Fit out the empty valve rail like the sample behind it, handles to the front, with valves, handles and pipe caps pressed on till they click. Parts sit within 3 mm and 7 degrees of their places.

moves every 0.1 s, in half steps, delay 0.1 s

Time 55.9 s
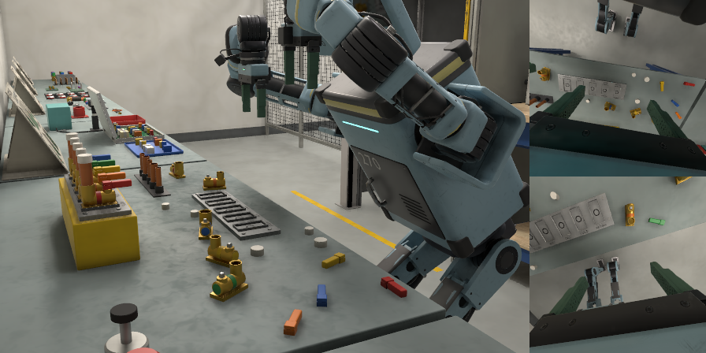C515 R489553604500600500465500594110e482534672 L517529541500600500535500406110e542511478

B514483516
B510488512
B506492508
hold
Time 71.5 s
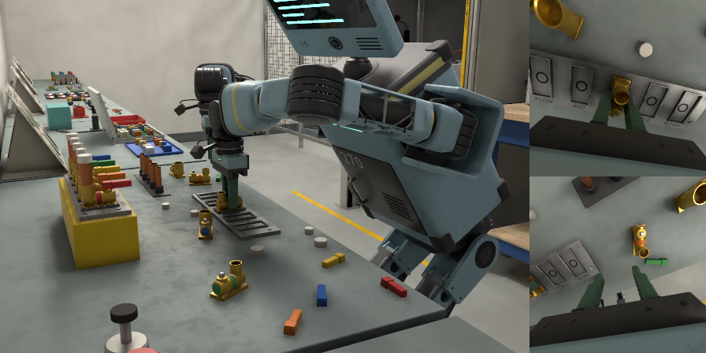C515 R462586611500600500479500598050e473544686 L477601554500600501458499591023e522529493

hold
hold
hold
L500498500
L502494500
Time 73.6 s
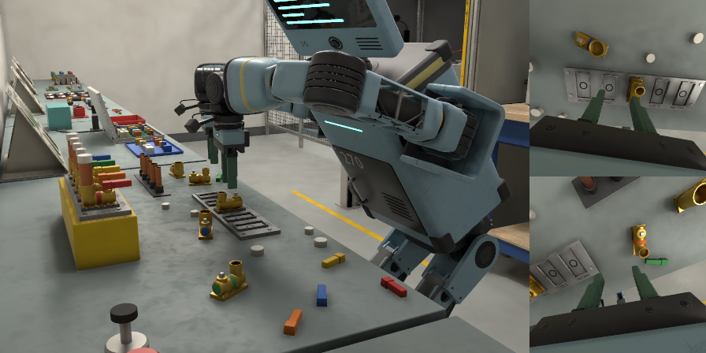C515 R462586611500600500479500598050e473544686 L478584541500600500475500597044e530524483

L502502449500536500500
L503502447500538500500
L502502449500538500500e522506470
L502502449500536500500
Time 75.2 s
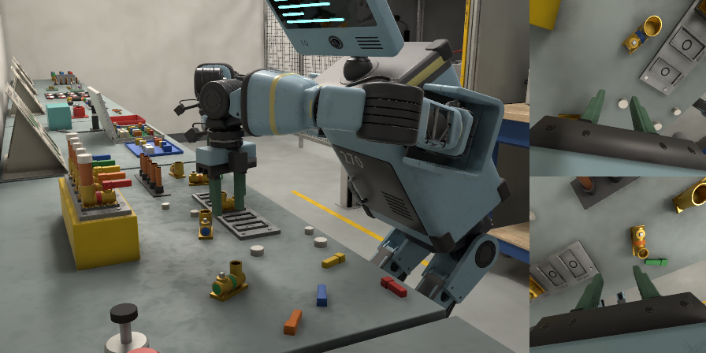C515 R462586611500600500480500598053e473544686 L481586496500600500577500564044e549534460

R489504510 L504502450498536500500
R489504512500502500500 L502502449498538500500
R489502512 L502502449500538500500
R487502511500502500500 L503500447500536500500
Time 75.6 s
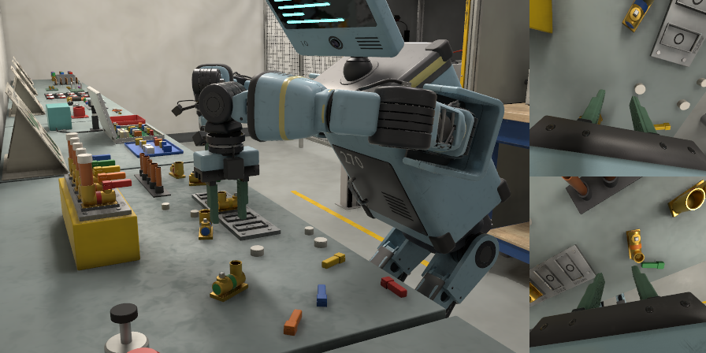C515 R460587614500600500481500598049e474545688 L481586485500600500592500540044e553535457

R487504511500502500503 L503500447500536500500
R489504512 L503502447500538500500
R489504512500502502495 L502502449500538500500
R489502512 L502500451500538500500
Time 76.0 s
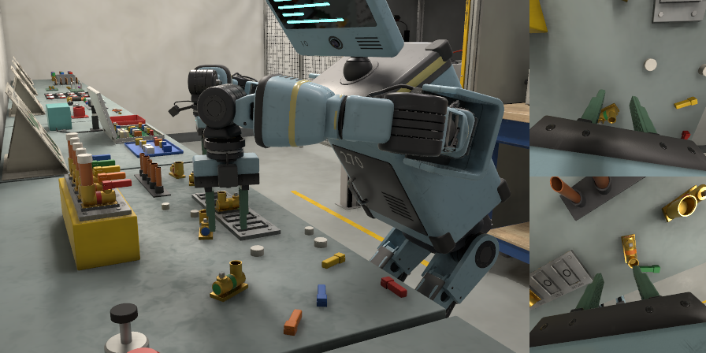C515 R457587616500600500482500598052e476546690 L482586474500600500599500517044e556537454

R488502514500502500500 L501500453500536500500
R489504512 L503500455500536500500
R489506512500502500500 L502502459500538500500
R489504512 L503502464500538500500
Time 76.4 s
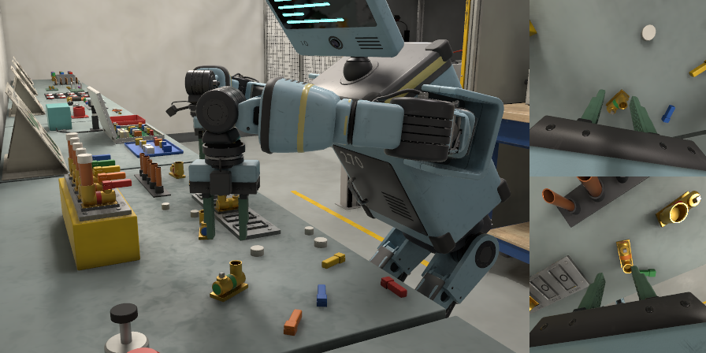C515 R455588619500600500484500599047e477546692 L482586463500600501599500485044e558539453

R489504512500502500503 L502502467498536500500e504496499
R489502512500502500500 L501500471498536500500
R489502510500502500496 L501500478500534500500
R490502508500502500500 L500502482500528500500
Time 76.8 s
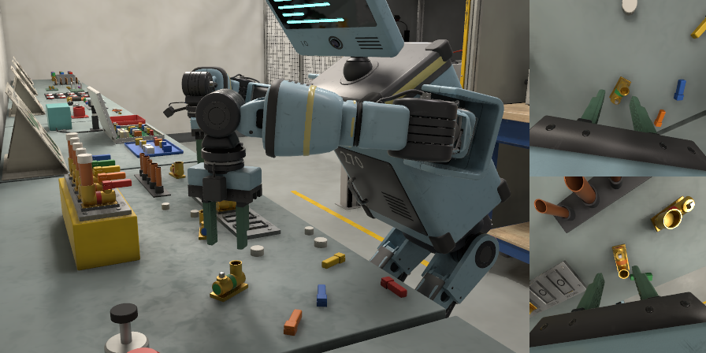C515 R453589621500600500485500599050e478547693 L483587456501600500592499461044e559539453

R492502506500502500500 L501502486500522500500
R495502505 L500500492500516500500
L499500496500510500500
R500500502
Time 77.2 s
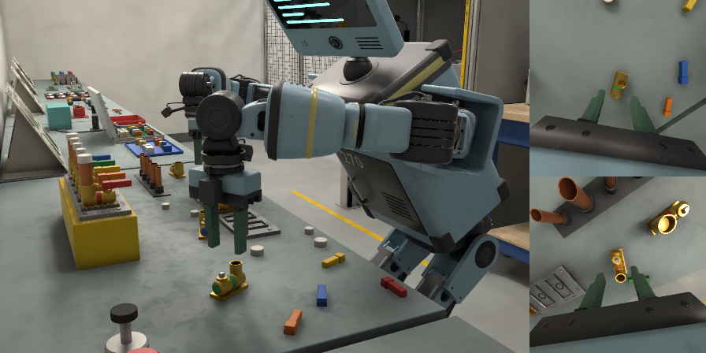C515 R450589623500600500487500599045e478547694 L483587452501600500582500442044e559539452

R500500500500500500503 L500500500
R500500500
R500500500500500500496
hold
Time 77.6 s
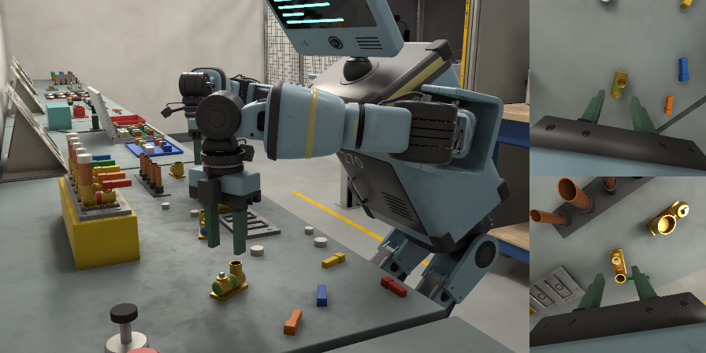C515 R450589623500600500487500599048e478547694 L483587452501600500581500441044e559539452

hold
R500528500
R500554502
R500566502
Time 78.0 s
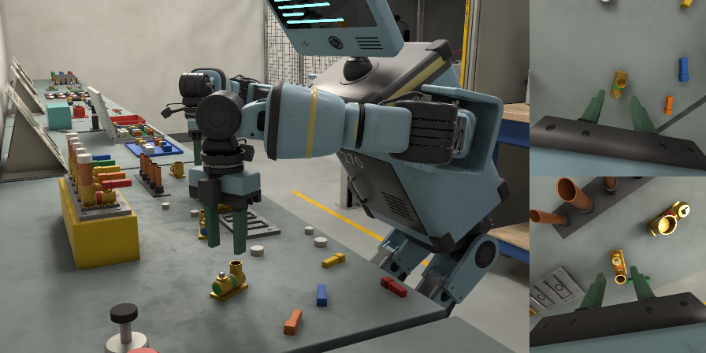C515 R450591623500600500487500599044e478548694 L483587452501600500581500441044e559539452

R500558500
R502536500
hold
hold
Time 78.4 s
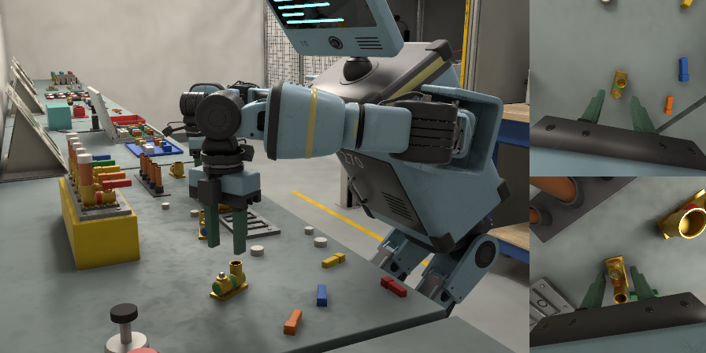C515 R450603623500600500487500599044e479552695 L483587452501600500581500441044e559539452

R498500500500500500460
R498500500500500500460
R500500500500500500465
hold
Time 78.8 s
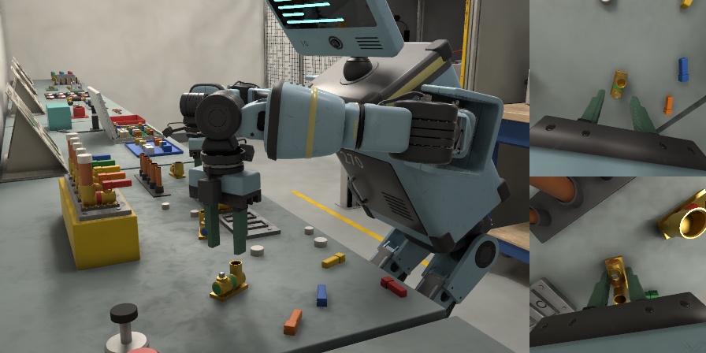C515 R450603623500600500487500599028e479552695 L483587452501600500581500441044e559539452

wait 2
R500498500
R500496500
R500492500
R500488498
R500484498
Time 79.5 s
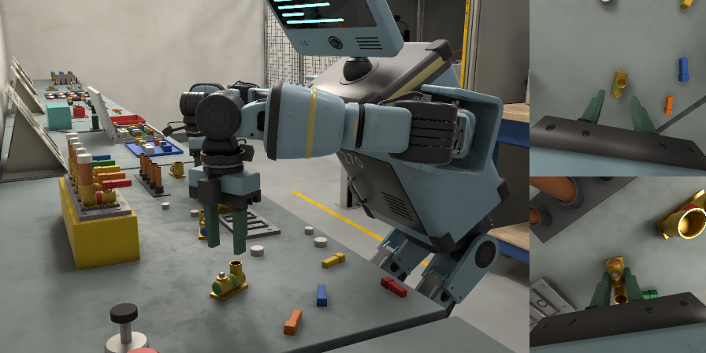C515 R450603623500600500487500599023e479552695 L483587452501600500581500441044e559539452

R502482500
R502478500e500486500
R500474500
R500470500
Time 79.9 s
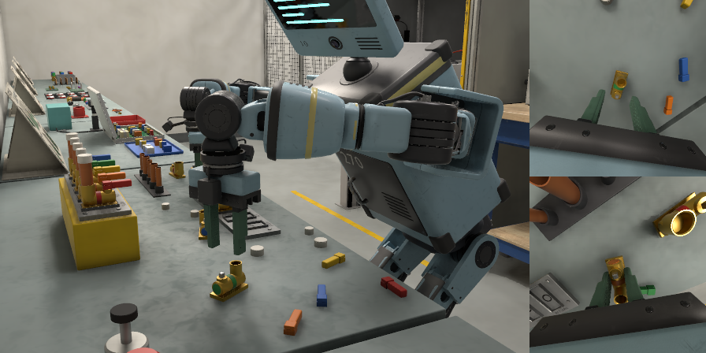C515 R451599623500600500487500599023e479550695 L483587452501600500581500441044e559540452

R498468500
R499466498500504500500
R501464494500510500500
R506464485500516500500
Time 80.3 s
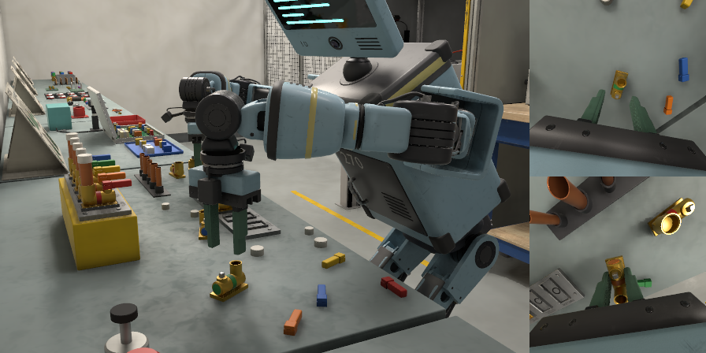C515 R450593623500600500488500599023e479548694 L483587452501600500581500441044e559540452

R510466476500522500500
R514476468500528500500
R515486463500534500500
R516492461500536500500
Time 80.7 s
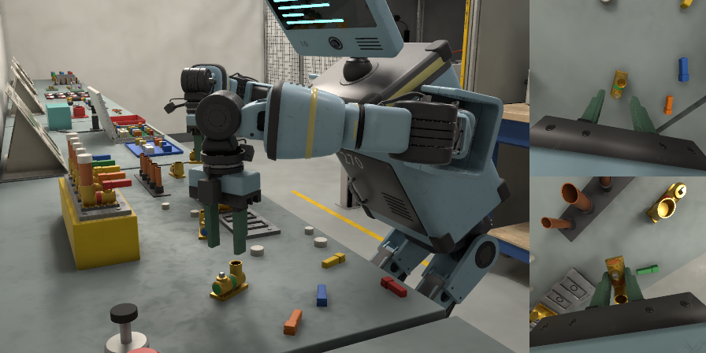C515 R452586618500600500504500600023e476546690 L483587452501600500581500441044e559540452

R516496459500538500500e483486469
R518498459500538500500
R518498459500538500500
R516496459498538500500
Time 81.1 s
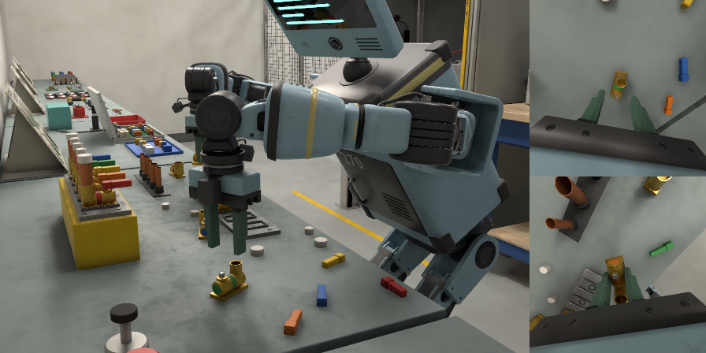C515 R456585610500600500532500595023e472544684 L483587452501600500581500441044e559540452

R517498457498538500500
R516498459500538500500
R516498459500538500500
R516498459500538500500
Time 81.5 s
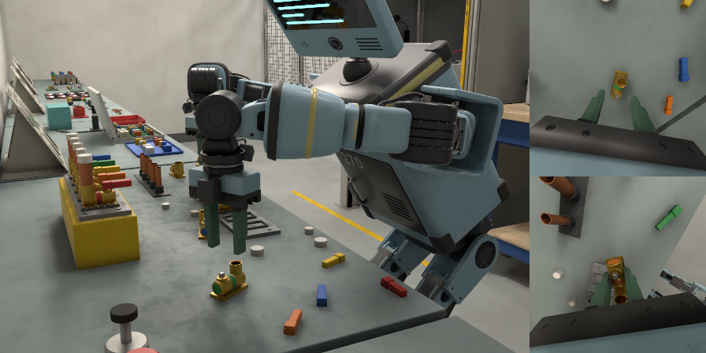C515 R460585599500600500561500579023e468542676 L483587452501600500581500441044e559540452

R518498459500538500500e487486460
R518498459500538500500
R516498459498538500500
R516500459498538500500
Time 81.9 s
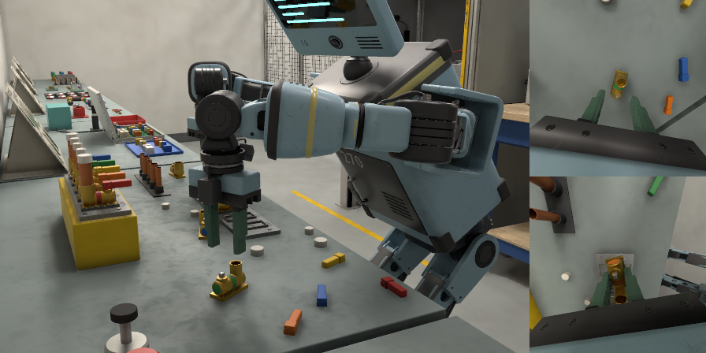C515 R464585590500600500581500559023e465540668 L483587452501600500581500441044e559539452

R517500457500538500500
R517500457500538500500
R516498459500540500500e494486457
R518498461500540500500
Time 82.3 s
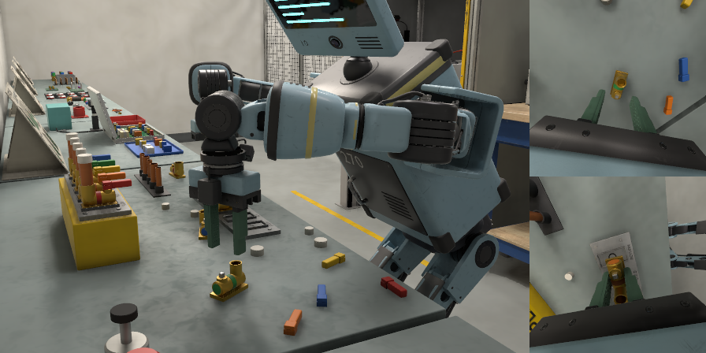C515 R467585582500600500593500536023e463539658 L483587452501600500581500441044e559539452

R518498459500538500500
R516498459500538500500
R516496459500538500500
R516498459498538500500
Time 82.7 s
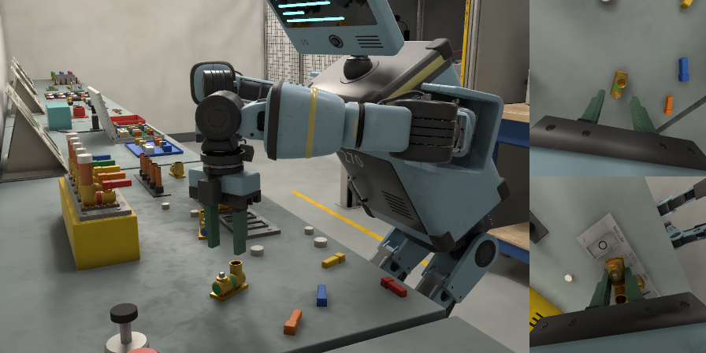C515 R471585573500600500600500507023e462536649 L483587452501600500581500441044e559539452

R517498457498538500500e502486457
R517498457500538500500
R518498459500538500500
R518498459500538502500
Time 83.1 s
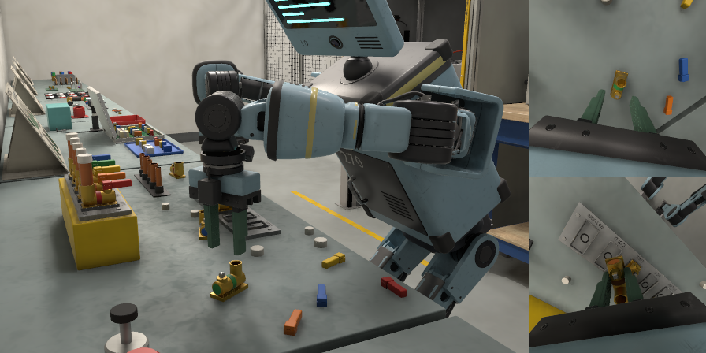C515 R475585563501600500597500474023e462534640 L483587452501600500581500441044e559539452

R516498459500538502500
R517498457500538500500
R517498457500538500500
R517498457500538500500
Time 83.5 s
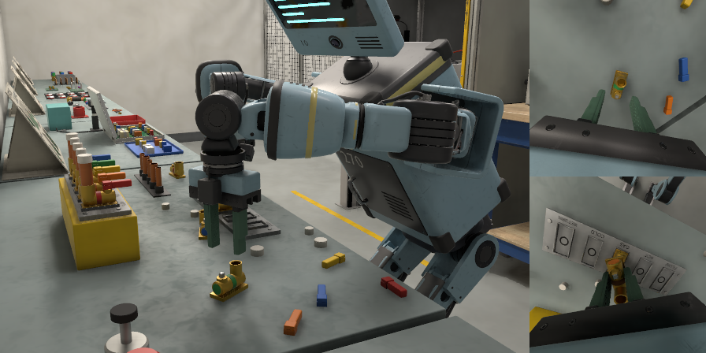C515 R478585554500600500587500451023e463532630 L483587452501600500581500441044e559539452

R518498459500538500500
R518502461500538500500e514488460
R515506463498538500500
R512512466498536500500
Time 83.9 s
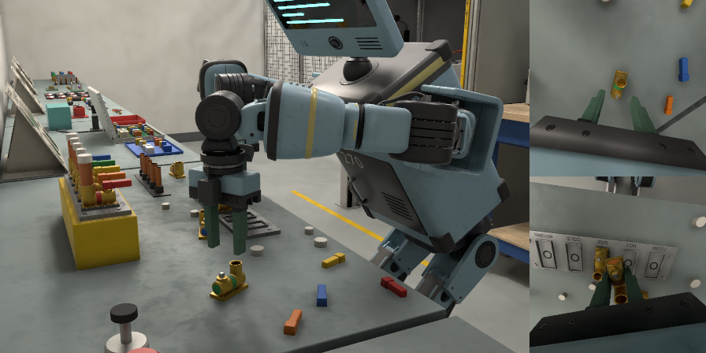C515 R482586544500600500566500425023e466531621 L483587452501600500581500441044e559540452

R511518474500534500500 L500498500
R508526483500528500500
R504526491500522502500
R500524498500516500500
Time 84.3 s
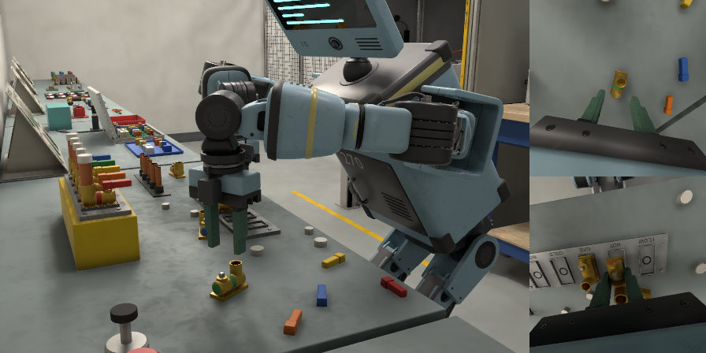C515 R484591539500600500547500412023e468532615 L483587452501600500581500441044e559540452

R502522500500510500500
R500518500
R500516500
R500512500
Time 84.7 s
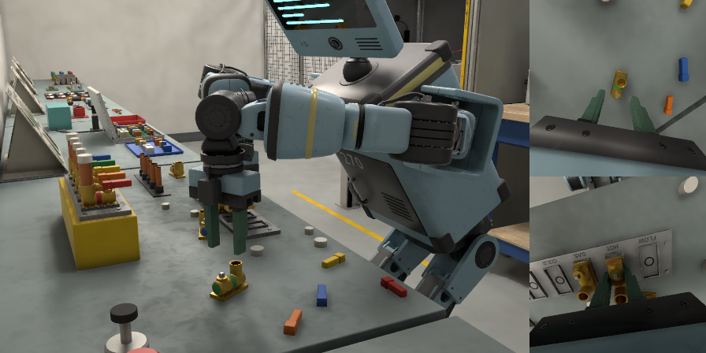C515 R484595539500600500541500409023e467534614 L483587452501600500581500441044e559540452

R500508500
R500506500
hold
hold
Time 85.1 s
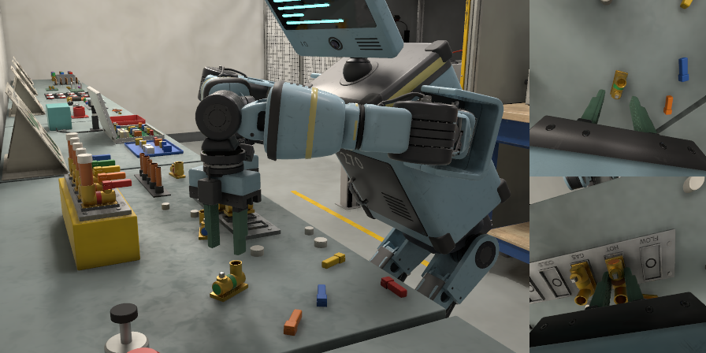C515 R484598539500600500541500409023e467535614 L483587452501600500581500441044e559540452

hold
R500502500
R500506502500502500500
R500506502
R500504500
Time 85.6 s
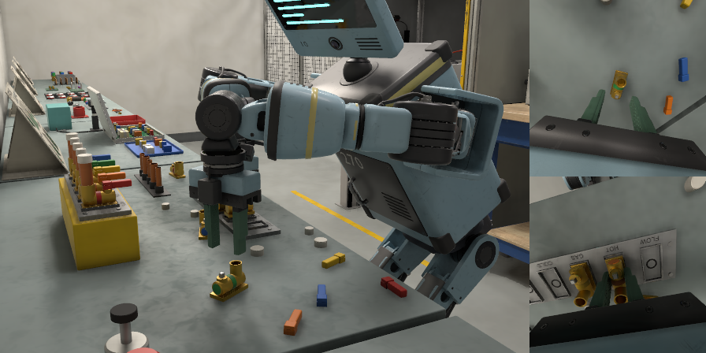C515 R484599539500600500541500409023e467536614 L483587452501600500581500441044e559540452

hold
hold
hold
R500502500
R500508500
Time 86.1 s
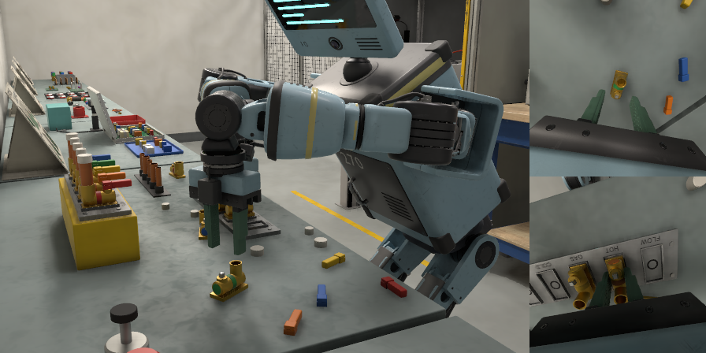C515 R484599539500600500540500409023e467536614 L483587452501600500581500441044e559540452

R502512500
R502512500
R502512500
R502512499
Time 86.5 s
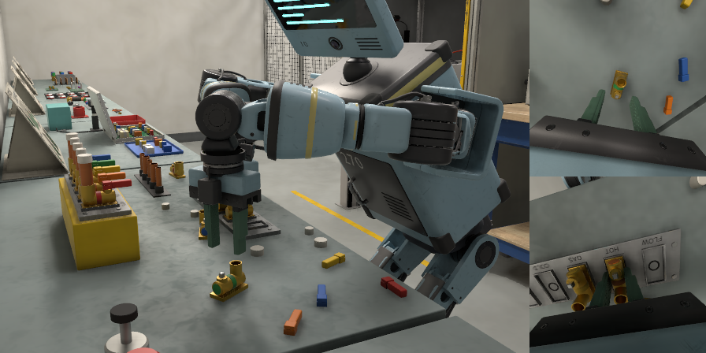C515 R484601539500600500541500409023e467537614 L483587452501600500581500441044e559540452

R502514499
R502516500
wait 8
R500504500
R502506500
R502504500
R502500500
R502496500
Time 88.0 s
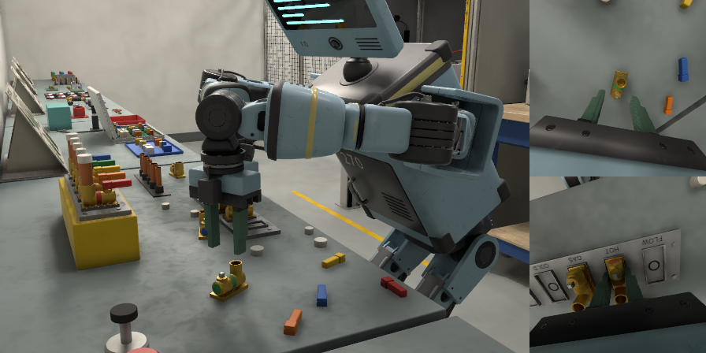C515 R484601539500600500541500409023e467537614 L483587452501600500581500441044e559540452

R502494500
R502492500
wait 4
R502498500
hold
hold
hold
R500498500
hold
hold
hold
R500500500500500500521
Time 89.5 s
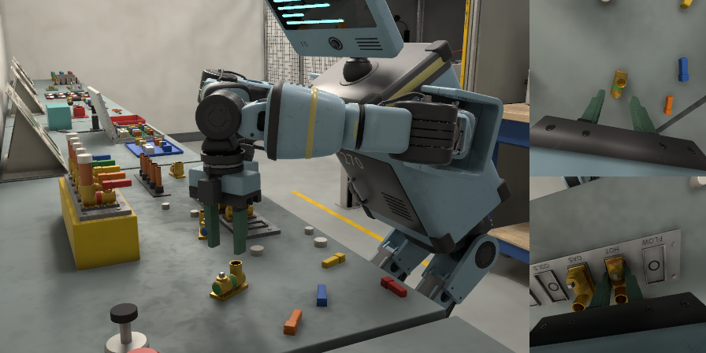C515 R484601539500600500541500409023e467537614 L483587452501600500581500441044e559540452

hold
hold
hold
R500500500
R500496500
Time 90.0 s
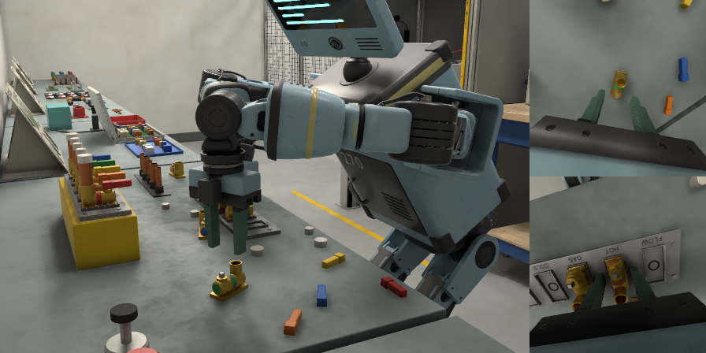C515 R484601539500600500541500409044e467537614 L483587452501600500581500441044e559540452

R502490500
R500486500
R500484500
R500480500
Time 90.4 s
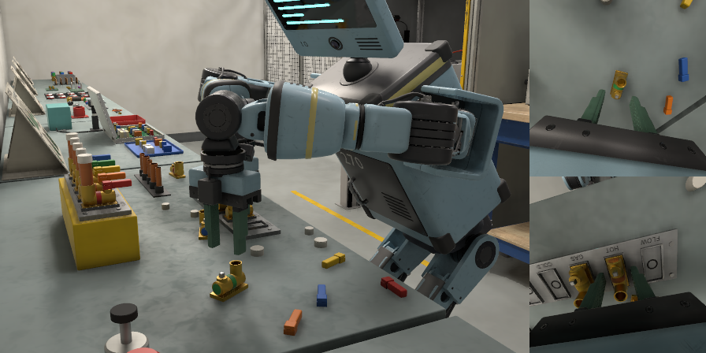C515 R484598539500600500541500409044e467536614 L483587452501600500581500441044e559540452

R500478500
R498474500
R497472497
R494472492500496500500
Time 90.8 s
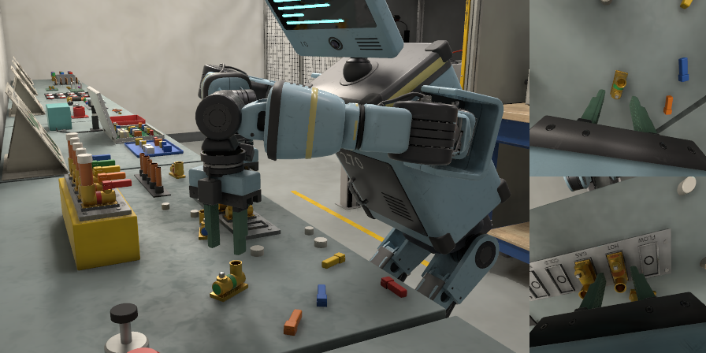C515 R484593539500600500541500409044e467534614 L483587452501600500581500441044e559540452

R491476487500490500500
R487482485500478498500
R484488480500468498500
R480496479500464500500
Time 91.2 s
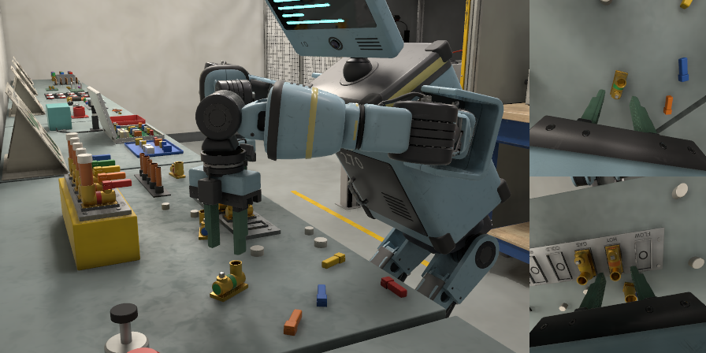C515 R482589537500600500548500412044e468532613 L483587452501600500581500441044e559540452

R480500479500462502500
R481500477500462500500
R479500476500462500500
R479502476498462500500
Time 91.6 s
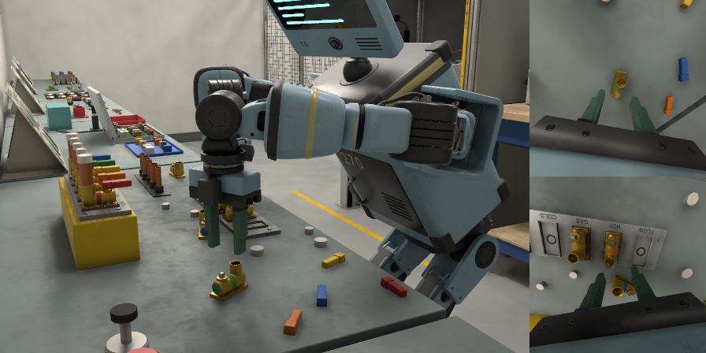C515 R478588531501600500573500432044e470534608 L483587452501600500581500441044e559540452

R481502477498462500504
R481502477500462502500
R481502477500462502500
R481502477500462500497
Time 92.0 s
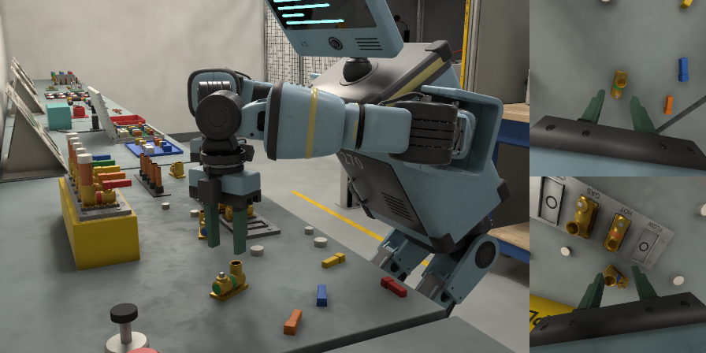C515 R473588526500600500590500456048e471536604 L483587452501600500581500441044e559540452

R479502478500462500500
R482504481500462500500
R484502482500462500500
R487500485500462502500
